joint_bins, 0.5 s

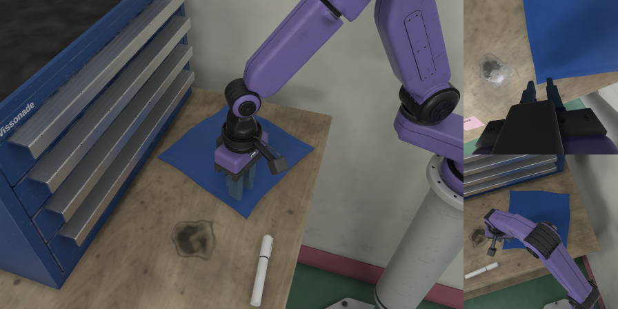R joints 15 -48 27 112 0 41 52, 425 157 66, 0 0 -100, -33 -94 0, 25. Camera 283 639 668, 22 -66 -71, -95 -32 0

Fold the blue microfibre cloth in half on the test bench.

125 129 143 128 128 113 135 67
